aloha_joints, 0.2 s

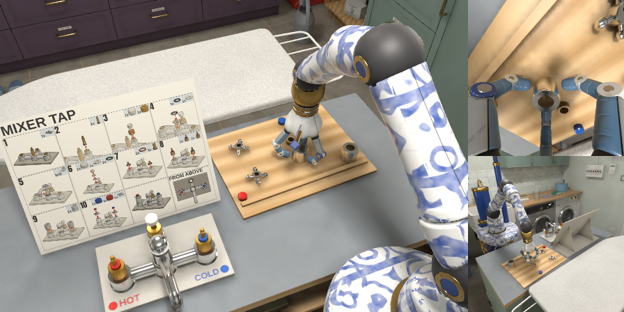R joints -13 41 -14 97 14 44 -28, 553 21 25, 0 0 -100, 94 34 0, 54, tips 0 -35 136, 30 18 136, -30 18 136. Torso joints 532. Base. Camera -121 432 853, 64 -22 -73, -35 -94 -3
[-0.225, 0.714, -0.253, 1.686, 0.240, 0.774, -0.491, 0.38, 0.000, -0.035, 0.136, 0.030, 0.018, 0.136, -0.030, 0.018, 0.136, 0.532, 0.000, 0.000, 0.000]

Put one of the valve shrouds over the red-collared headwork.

[-0.224, 0.716, -0.251, 1.687, 0.241, 0.768, -0.493, 0.38, 0.000, -0.035, 0.136, 0.031, 0.018, 0.136, -0.030, 0.017, 0.136, 0.532, 0.000, 0.000, 0.000]
